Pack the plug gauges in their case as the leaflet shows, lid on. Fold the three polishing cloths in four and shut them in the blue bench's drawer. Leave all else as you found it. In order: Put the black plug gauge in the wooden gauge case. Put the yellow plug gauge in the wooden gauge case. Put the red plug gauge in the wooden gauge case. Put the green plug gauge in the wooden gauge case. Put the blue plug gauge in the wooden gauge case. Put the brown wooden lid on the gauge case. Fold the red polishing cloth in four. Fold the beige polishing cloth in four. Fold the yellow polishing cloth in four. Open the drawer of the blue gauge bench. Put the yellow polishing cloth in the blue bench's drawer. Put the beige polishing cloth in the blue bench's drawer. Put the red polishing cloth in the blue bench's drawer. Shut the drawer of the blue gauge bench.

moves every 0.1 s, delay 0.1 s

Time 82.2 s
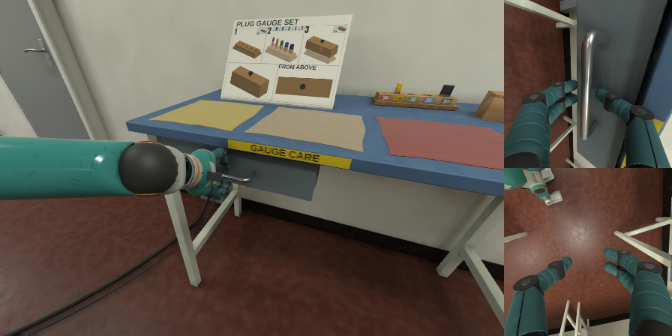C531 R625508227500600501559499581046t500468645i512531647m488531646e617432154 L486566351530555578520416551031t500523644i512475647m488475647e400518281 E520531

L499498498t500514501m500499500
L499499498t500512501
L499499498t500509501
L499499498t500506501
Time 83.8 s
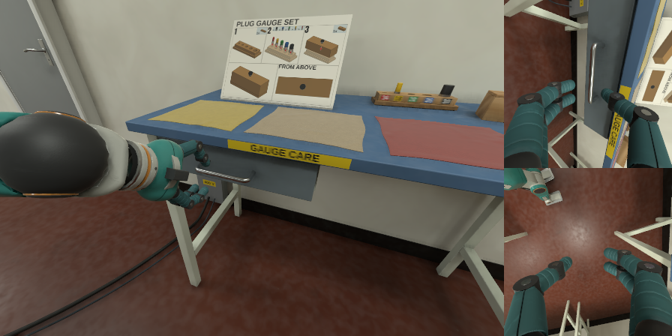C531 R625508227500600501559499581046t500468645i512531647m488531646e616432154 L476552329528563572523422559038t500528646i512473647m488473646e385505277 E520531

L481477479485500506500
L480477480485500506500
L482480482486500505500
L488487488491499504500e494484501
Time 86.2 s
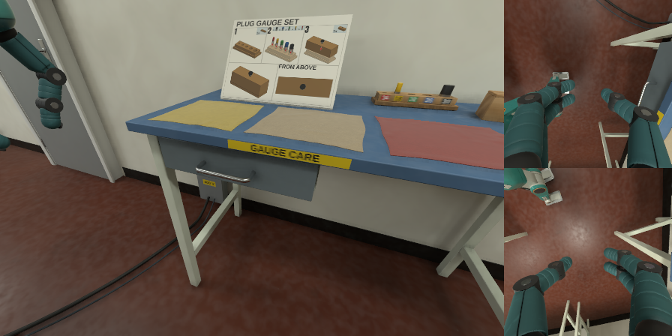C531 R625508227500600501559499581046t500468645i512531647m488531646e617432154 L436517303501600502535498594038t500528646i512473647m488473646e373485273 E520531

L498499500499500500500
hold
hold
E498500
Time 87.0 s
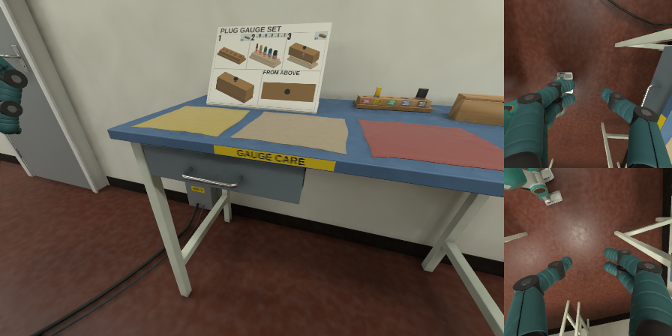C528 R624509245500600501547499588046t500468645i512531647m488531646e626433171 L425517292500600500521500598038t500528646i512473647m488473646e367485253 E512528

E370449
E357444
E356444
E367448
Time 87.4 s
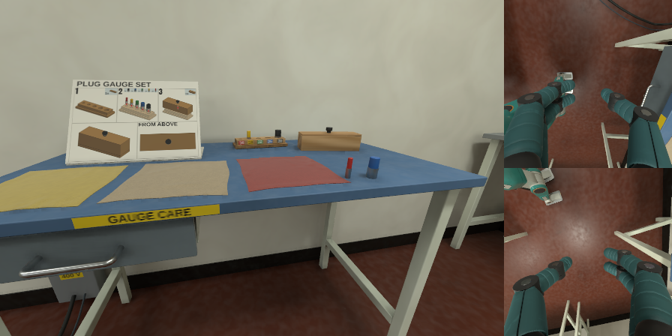C515 R594515308499600500490499600046t500468645i512531647m488531646e636439247 L402522238500600500463500593038t500528646i512473647m488473646e375490173 E478515

E390457
E422470
hold
hold
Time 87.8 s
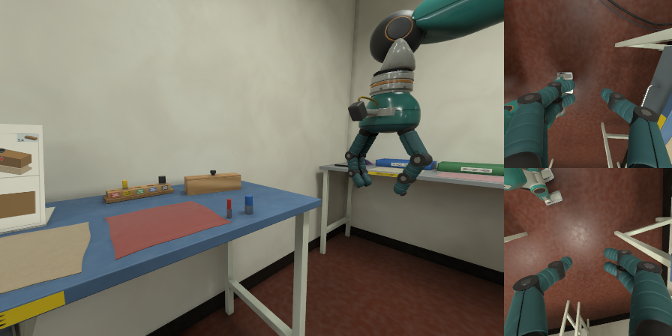C506 R555518337499600500452499588046t500468645i512531647m488531646e617442298 L405526198500600500430500572038t500528646i512473647m488473646e405494128 E455506

hold
hold
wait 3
B500500501
B501500504
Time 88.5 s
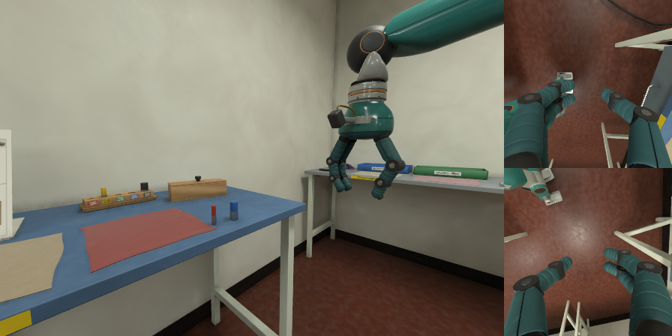C506 R552519338499600500451499587046t500468645i512531647m488531646e615443300 L405526196500600500429500570038t500528646i512473647m488473646e407494126 E454506

B502499509
B503498516
B504498522
L500500500 B506497527
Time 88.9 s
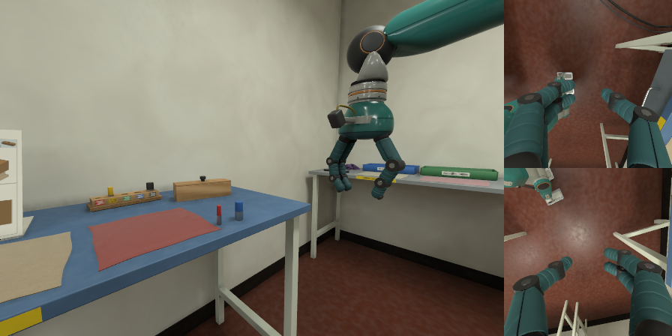C506 R552519338499600500451499587046t500468645i512531647m488531646e614443301 L405526196500600500429500570038t500528646i512473647m488473646e408494125 E454506

B507497532
B507496537
B508496543
B510496548
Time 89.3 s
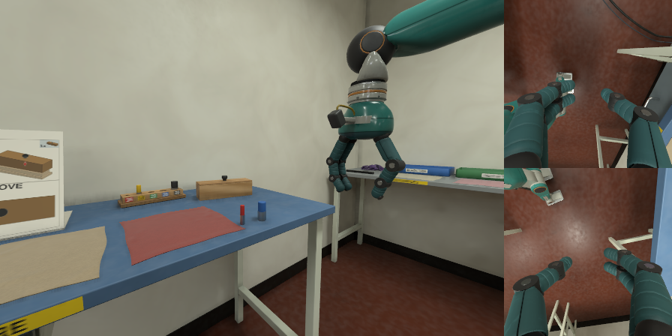C506 R552519338499600500451500587046t500468645i512531647m488531646e614443302 L405526196500600500429499570038t500528646i512473647m488473646e409494124 E454506

B511495552
B512495556
B512494561
B513494565
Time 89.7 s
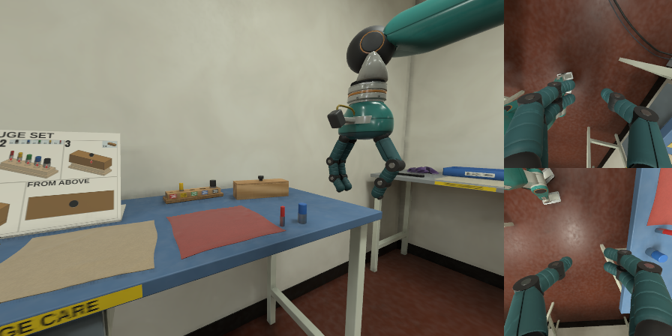C506 R552519338499600500451500587046t500468645i512531647m488531646e613443303 L405526196500600500429499570038t500528646i512473647m488473646e409494124 E454506

B514494569
B515494572
B515493575
B516493578
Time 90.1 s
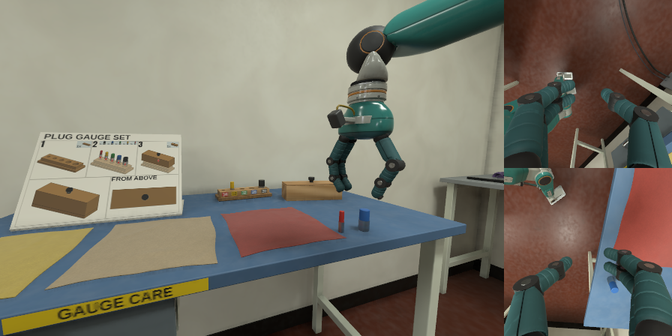C506 R552519338499600500451500587046t500468645i512531647m488531646e612443304 L405526196500600501429499570038t500528646i512473647m488473646e410494123 E454506

B517493580
B517493582
B517493583
B517493584
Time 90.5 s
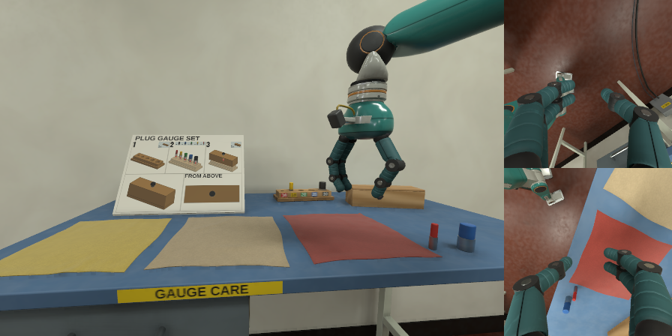C506 R552519338499600500451500587046t500468645i512531647m488531646e612443304 L405526196500600501429499570038t500528646i512473647m488473646e410494123 E454506

B517492585
B518492586
B518493586
B518493585
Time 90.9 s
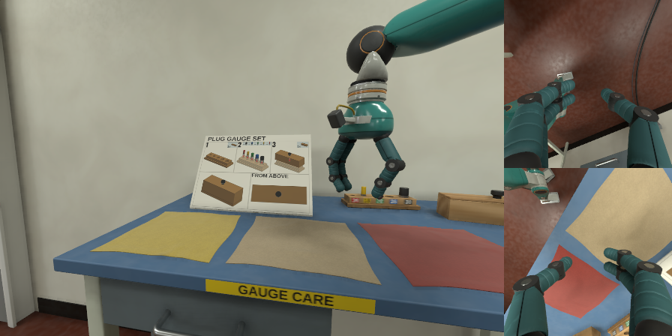C506 R552519338499600500451500587046t500468645i512531647m488531646e612443304 L405526196500600501429499570038t500528646i512473647m488473646e410494123 E454506

B517493584
B517493583
B517493582
B516492580
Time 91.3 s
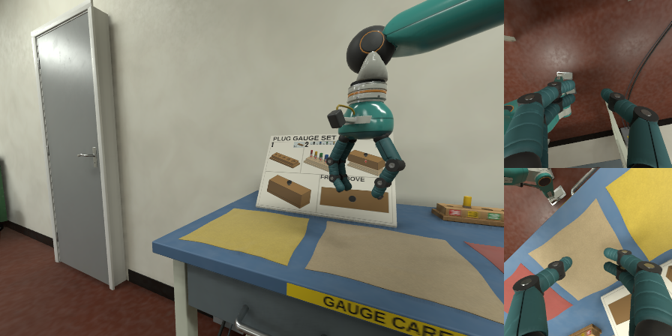C506 R552519338499600500451500587046t500468645i512531647m488531646e612443304 L405526196500600501429499570038t500528646i512473647m488473646e410494123 E454506

B516493577
B515493575
B515494572
B514494569
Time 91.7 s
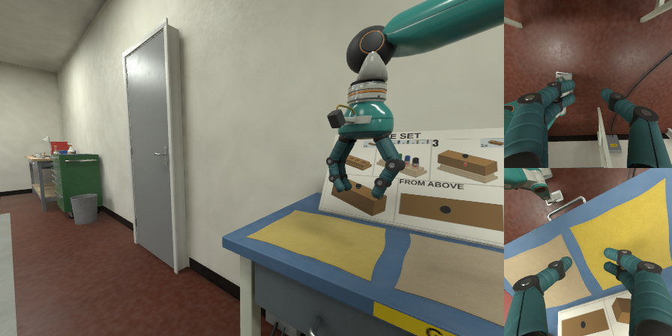C506 R552519338499600500451500587046t500468645i512531647m488531646e612443303 L405526196500600501429499570038t500528646i512473647m488473646e409494123 E454506

B513494565
B512494561
B512495557
B511495552
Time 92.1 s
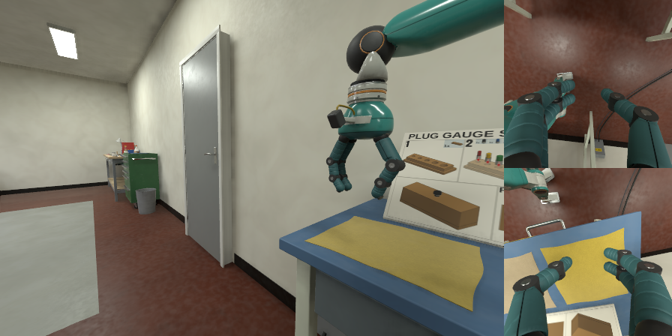C506 R552519338499600500451500587046t500468645i512531647m488531646e613443303 L405526196500600501429499570038t500528646i512473647m488473646e409494124 E454506

B510496547
B508496543
B507496538
B506497532
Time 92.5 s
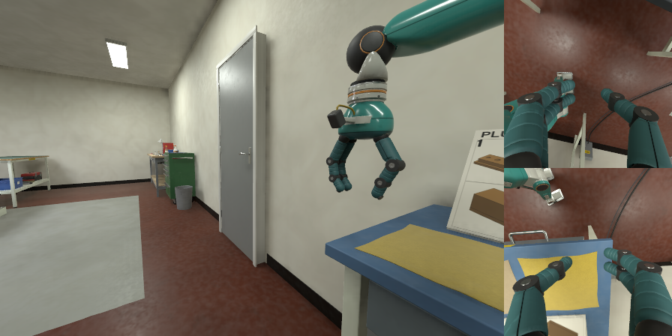C506 R552519338500600500451500587046t500468645i512531647m488531646e614443302 L405526196500600500429499570038t500528646i512473647m488473646e409494124 E454506

B506497527
B505498521
B503499516
B502499510
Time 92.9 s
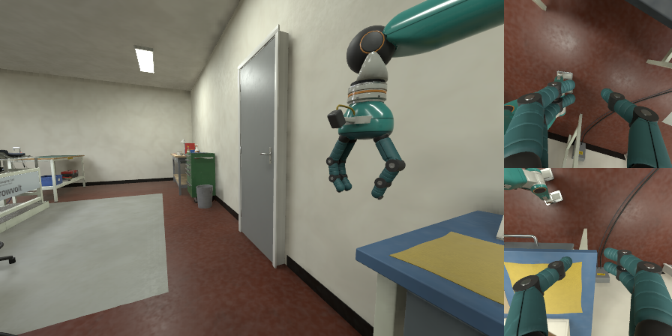C506 R552519338499600500451500587046t500468645i512531647m488531646e615443301 L405526196500600500429500570038t500528646i512473647m488473646e408494125 E454506

hold
hold
hold
hold
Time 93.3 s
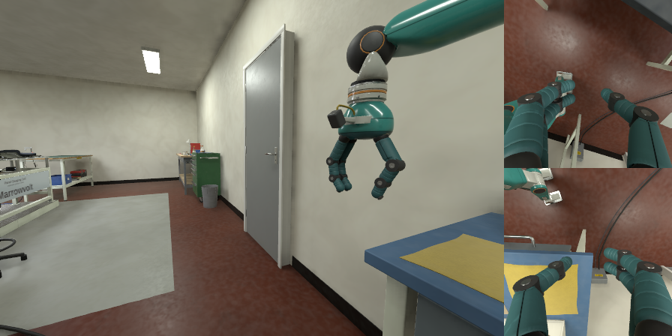C506 R552519338499600500451500587046t500468645i512531647m488531646e615443300 L405526196500600500429500570038t500528646i512473647m488473646e408494126 E454506

E501499
E512500
E534501
E563502
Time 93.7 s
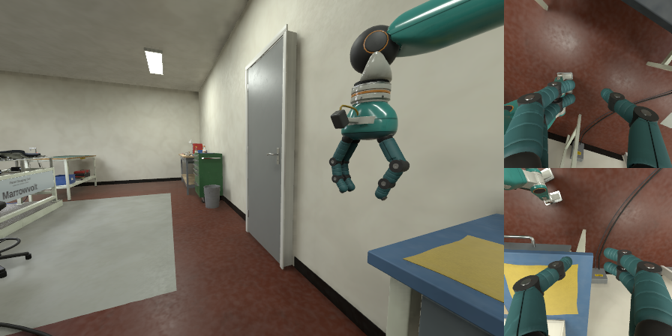C506 R558519336499600500455499589046t500468645i512531647m488531646e619443295 L404526200500600500432500573038t500528646i512473647m488473646e403494130 E457506

E593503
E620504
E641504
E656505
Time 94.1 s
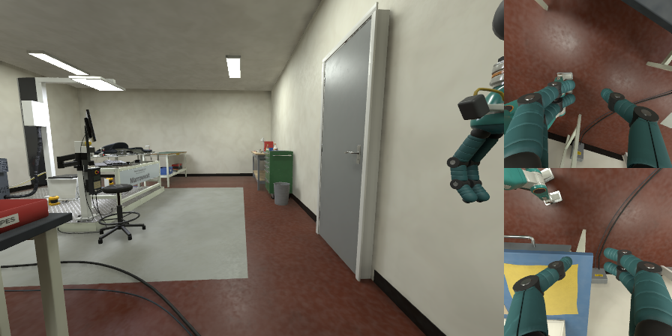C507 R601518299500600501500499600046t500468645i512531647m488531646e637442235 L403526247500600500472500596038t500528646i512473647m488473646e370494185 E484507

E661505
E658505
E647505
E629504
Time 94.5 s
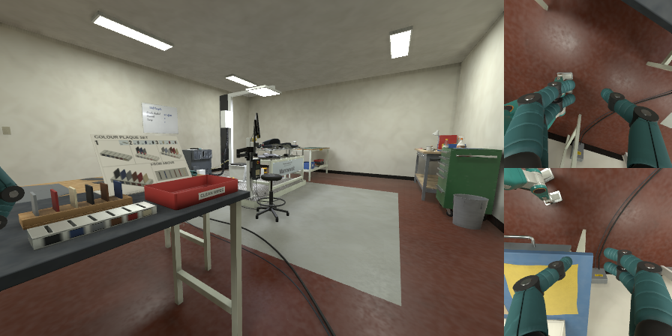C508 R625518220500600501563499577046t500468645i512531647m488531646e612442147 L439525306500600500540500592038t500528646i512473647m488473646e375493279 E523508

E604503
E573502
hold
hold
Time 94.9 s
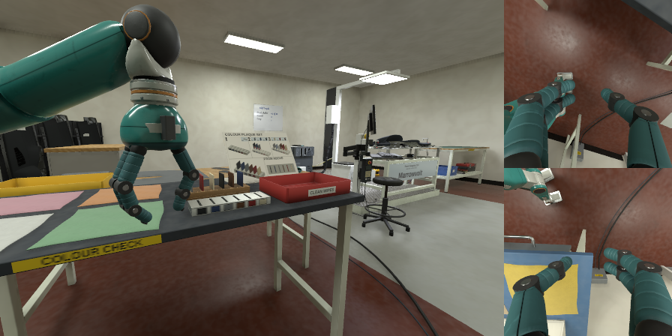C508 R614517175500600501587499549046t500468645i512531647m488531646e576442113 L473525323500600500571500571038t500528646i512473647m488473646e403493322 E545509

hold
hold
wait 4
B500500496
B499499491
